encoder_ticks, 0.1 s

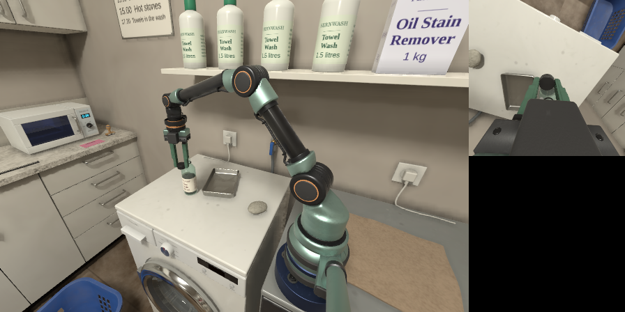R joints 9 35 74 71 -118, 494 -80 187, 0 0 -100, 95 32 0, 30. Camera 23 379 537, 42 -79 -45, -88 -47 0
2153,2444,2888,2861,709,30

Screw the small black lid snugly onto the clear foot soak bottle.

2168,2464,2835,2895,586,0
